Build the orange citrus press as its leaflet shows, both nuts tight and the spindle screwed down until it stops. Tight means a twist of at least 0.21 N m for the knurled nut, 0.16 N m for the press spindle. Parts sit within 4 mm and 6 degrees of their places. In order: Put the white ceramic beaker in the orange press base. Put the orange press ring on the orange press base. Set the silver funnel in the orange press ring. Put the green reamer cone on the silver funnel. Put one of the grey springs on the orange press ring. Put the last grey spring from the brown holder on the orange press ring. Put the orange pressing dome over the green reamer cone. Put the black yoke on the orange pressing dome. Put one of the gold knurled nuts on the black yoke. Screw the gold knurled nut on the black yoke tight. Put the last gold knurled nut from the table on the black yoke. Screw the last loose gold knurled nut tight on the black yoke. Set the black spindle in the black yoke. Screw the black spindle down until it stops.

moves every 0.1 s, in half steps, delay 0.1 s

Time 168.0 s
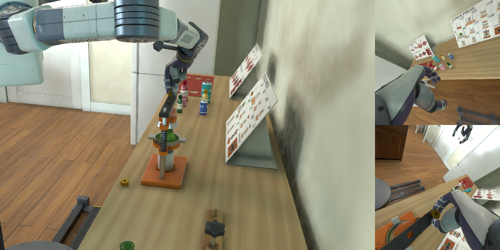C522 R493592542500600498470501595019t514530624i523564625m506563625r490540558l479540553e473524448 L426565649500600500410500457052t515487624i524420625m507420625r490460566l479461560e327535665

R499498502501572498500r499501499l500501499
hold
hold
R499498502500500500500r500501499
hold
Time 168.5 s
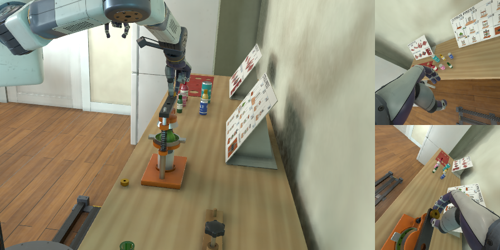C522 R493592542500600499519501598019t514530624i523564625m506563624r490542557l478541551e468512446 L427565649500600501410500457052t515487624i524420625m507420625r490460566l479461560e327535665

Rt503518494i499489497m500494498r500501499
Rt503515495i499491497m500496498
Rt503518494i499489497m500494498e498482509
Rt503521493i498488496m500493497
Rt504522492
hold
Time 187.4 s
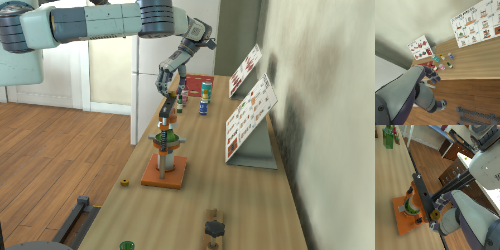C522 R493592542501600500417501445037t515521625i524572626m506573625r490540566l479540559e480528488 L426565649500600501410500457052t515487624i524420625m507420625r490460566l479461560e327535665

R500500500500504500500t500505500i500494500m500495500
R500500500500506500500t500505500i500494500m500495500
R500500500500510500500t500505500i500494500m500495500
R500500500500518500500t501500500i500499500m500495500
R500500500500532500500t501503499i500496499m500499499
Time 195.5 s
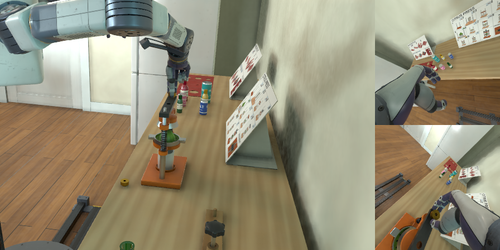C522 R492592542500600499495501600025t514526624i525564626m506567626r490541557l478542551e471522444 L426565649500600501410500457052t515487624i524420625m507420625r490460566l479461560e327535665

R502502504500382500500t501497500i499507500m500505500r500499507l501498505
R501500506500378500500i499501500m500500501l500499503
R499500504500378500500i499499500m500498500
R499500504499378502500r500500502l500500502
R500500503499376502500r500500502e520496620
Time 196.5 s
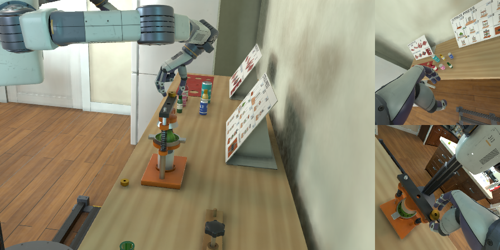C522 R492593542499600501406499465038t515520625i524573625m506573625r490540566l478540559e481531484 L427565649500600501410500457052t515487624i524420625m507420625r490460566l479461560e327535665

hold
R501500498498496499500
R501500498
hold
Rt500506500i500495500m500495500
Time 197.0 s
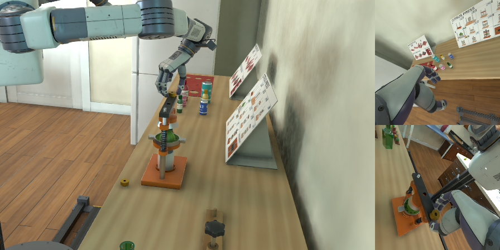C522 R492593542500600499417499444038t515520625i524573625m506573625r490540566l479539560e480528488 L427565649500600501410500457052t515487624i524420625m507420625r490460566l479461560e327535665

hold
R503502500500502500500i500495500m500495500
R503502500500504500500t500505500i500495500m500495500
R503502500500508500500t500505500i500495500m500495500
R500500500500512500500t500505500i500495500m500495500
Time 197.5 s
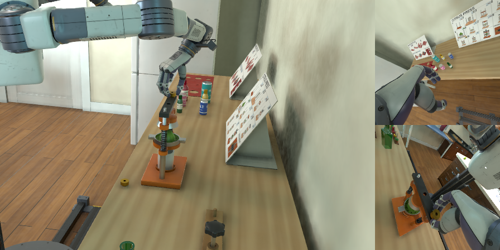C522 R493593542500600499416499446024t515527625i524567625m506566625r490540566l479539560e480529488 L426565649500600501410500457052t515487624i524420625m507420625r490460566l479461560e327535665

R500500500500522500500t500501500i500499500m500499500
R500500500500536500500t501508497i499496498m500496498r500501499l500500499
R501500498500558500500t502517494i499492497m500493496r500500497l500500497
R501500498501582498500t503523492i498489497m499490496l501500497
R501500498501598498500r500500497
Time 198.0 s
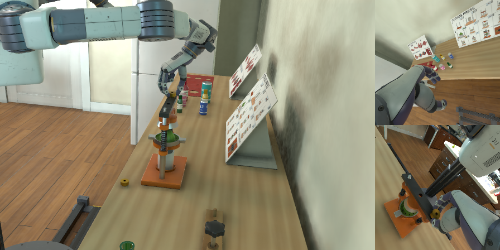C522 R493593542500600499404500472020t514530624i524565625m506564625r490540564l479539558e481529485 L427565649500600500410500457052t515487624i524420625m507420625r490460566l479461560e327535665

R501498498501606498500t504521493i498489497r500500497l501501497
R500498500500606500500r500500497
R500498500500608500500r500500497
R500500500501608498500r500500497l500500498
R500498500501608498500
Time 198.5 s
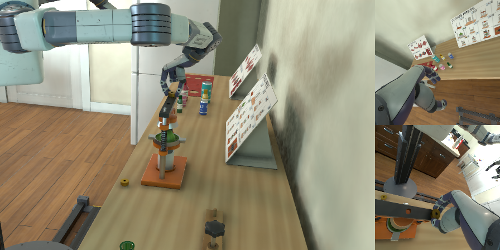C522 R493593542500600498416501554019t514530624i523565625m505563625r491540560l479540554e479530466 L427565649500600500410500457052t515487624i524420625m507420625r490460566l479461560e327535665

R500498500501608498500r500501497l500500498
R500500500501606498500
R500500500500606497500
R499500502500606497500r499501499l500501499
R499498502501586498500
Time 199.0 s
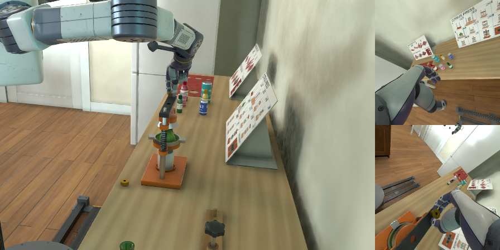C522 R493593542500600498487502599018t515530624i523565625m505563625r491541557l479540552e472524447 L426565649500600500410500457052t515487624i524420625m507420625r490460566l479461560e327535665

R499498502503548500500
R500498503r500501499l500501499
hold
hold
Rt503520493m500493497r500501500
Rt501510498i499495499m500497499
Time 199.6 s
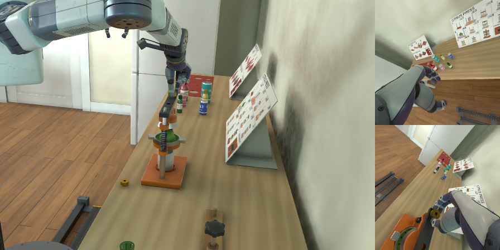C522 R493593542500600499517501599018t515530624i523564625m505562625r490542556l478542551e469516445 L427565649500600501410500457052t515487624i524420625m507420625r490460566l479461560e327535665

R503498502499494502500t500499500i500501500m500501500r500499500
R502498501499482502500t500498500i500503500m500502500r500499500
R502498501500464500500t500496500i500505500m500505500
R500500500502436501500t500493500i500508500m500509500r500499502l500499502e518562504
R500500500502410501500t500492500i500506500r500499506l500498505
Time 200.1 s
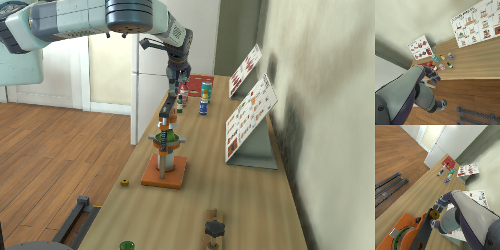C522 R493593542500600499501501600026t515526624i523568625m505566625r490542556l478541551e470519445 L426565649500600501410500457052t515487624i524420625m507420625r490460566l479461560e327535665

R498500499500392503500t500495500m501506500l500499504
R497500500502382501500l501499506
R498500503502378501500r500500502
R498500503502378501500r500500502l501499504
R499500502502378501500r500500502l500500502
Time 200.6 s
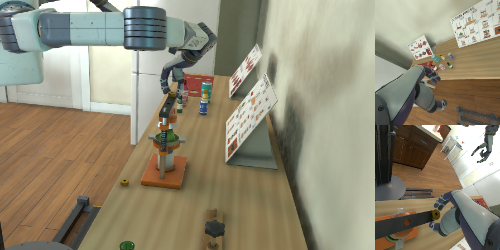C522 R493593542500600500423500564038t514520624i523573625m506573625r490540563l479539558e477531456 L427565649500600501410500457052t515487624i524420625m507420625r490460566l479461560e327535665

R500500500500378500500r500500502e520494614
R500502500498378499500r500500502
R502500501498380499500
R499500502497394500500
R500500500497414500500e495474562
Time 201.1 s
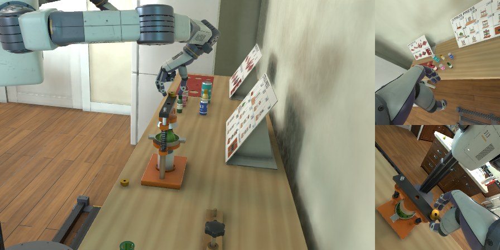C522 R492593542499600501404499473039t514520624i523573625m506573625r490540565l479539560e481531480 L426565649500600501410500457052t515487624i524420625m507420625r490460566l479461560e327535665

R501500498497448498500
hold
R501500498498496499500
hold
hold
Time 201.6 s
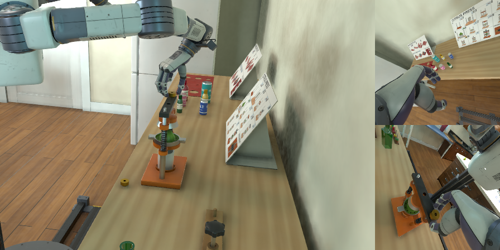C522 R492592542499600500417499445039t514520624i523573625m506573625r490540566l479539560e480528488 L426565649500600501410500457052t515487624i524420625m507420625r490460566l479461560e327535665

hold
hold
Rt501505500i500495500m500496500
R500500500500502500500
R500500500500504500500t500505500
R501500498500506500500t500504500i500495500m500496500
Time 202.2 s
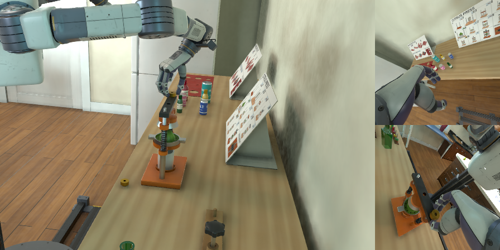C522 R492593542499600499416499445031t515524624i523569625m506570625r490540566l479539560e480528489 L426565649500600501410500457052t515487624i524420625m507420625r490460566l479461560e327535665

R500500497500510500500t500504500i500495500m500496500
R498500499500514500500t500504500i500495500m500496500
R500500500500528500500t500499500i500495500m500496500
R500500500500546500500i501500500m500496501
R500500500500576500500m500496501
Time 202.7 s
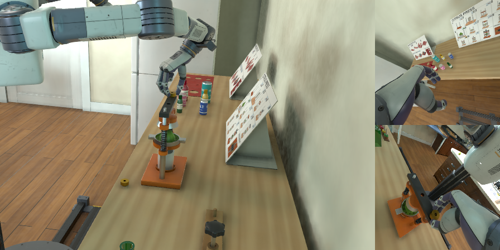C522 R492592542499600499409499458023t515526625i524564626m506565625r490540566l479539560e480528487 L426565649500600500410500457052t515487624i524420625m507420625r490460566l479461560e327535665

R500502500501598498500t500503500i500498500m500500499e500498432
R501502498500614500500t501514497i498492498m500495497r500500499l500500499
R501500498500618500500t502525492i497486496m500491495r500500497l500500497
R501498498500620500500t504531488i497483494m499487494l501500497
R501498498501620498500r500500497
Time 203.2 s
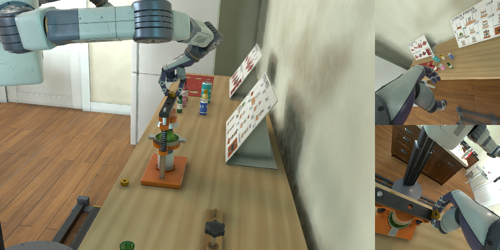C522 R492593542499600499407500537019t513529624i524563626m506562624r490540564l478539558e480528471 L427565649500600500410500457052t515487624i524420625m507420625r490460566l479461560e327535665

R500498497501620498500t506529489i497482494m499487495r500500497l501501498e466474397
R498498499501618498500l501500498
R498498499501612498500t507529489r500500497l500500498
R498500499501606498500i497482493r500500497l500500498
R498500499501596498500
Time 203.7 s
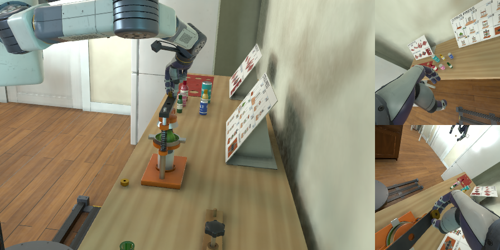C522 R493593542499600499475501597018t512530624i524563626m506562624r491540560l479540555e473522449 L426565649500600500410500457052t515487624i524420625m507420625r490460566l479461560e327535665

R499500502500582500500t507529488r499501498l500501498e471394521
R500498500500554500500e476398540
R501498498500526500500
Rt508530488r500501499l500501498
Rt507527490i498484494m500490495
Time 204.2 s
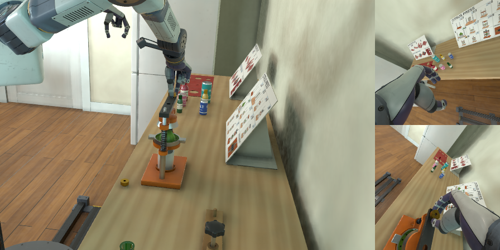C522 R493593542499600500523500597018t513529624i523562626m506561624r490541557l478541552e467504451 L426565649500600500410500457052t515487624i524420625m507420625r490460566l479461560e327535665

Rt506521493i498487495m500493497r500501499
Ri498486495r500501499
hold
Rr500501499
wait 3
Rt502511497i499493498m500496499
R498498499500494500500t500501500i500500501m500499500
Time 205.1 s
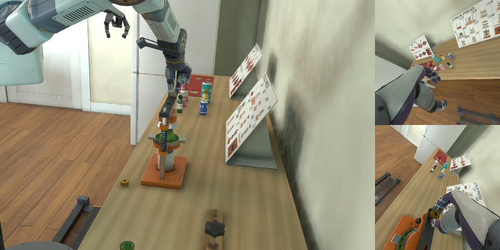C522 R493593542499600500523500597018t514529624i524563626m506561624r490543556l478542551e467503451 L427565649500600501410500457052t515487624i524420625m507420625r490460566l479461560e327535665

R497498500500482500500t500498500i500502500m500502500
R497500500500466500500t500496500i500504500m500504500
R497500500500440500500t501491500i500510499m500510500r500499502l500499501
R498500499500418500500t501491500m500511500r500497503l501498505
R500500500501406498500t501495500i499506499m501509500r500498506l500499504
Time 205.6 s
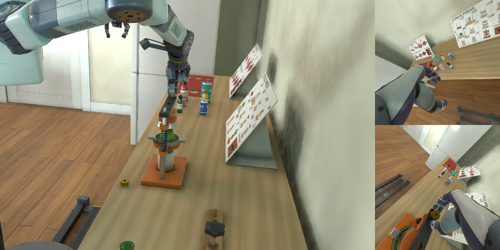C522 R492593542499600499496501600032t515522624i524571626m506569625r490542557l478541551e469512447 L426565649500600501410500457052t515487624i524420625m507420625r490460566l479461560e327535665

R502500501501402498500t500499500i499501500m501503500r500499504l501498504
R500500503500400500500t500501500r500500503l500499504
R499500502500402500500t500501500m500499500r500500502l501499504
R499500502500402500500r500500502l500501503
R500500500500402500500r500500502l500500502e523510587
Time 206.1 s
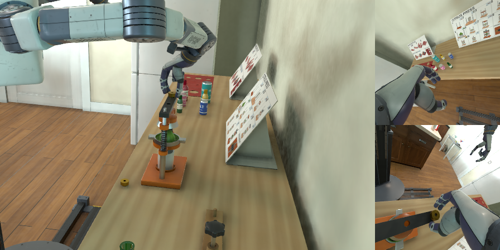C522 R492592542500600500426500567039t515520624i523574626m507574625r490540562l479539558e476526457 L427565649500600501410500457052t515487624i524420625m507420625r490460566l479461560e327535665

R501500498499408502500r500500502l500500501
R500502500498418499500r500500502
R500502500498444499500r500500502
R500502500498472499500
R501500498
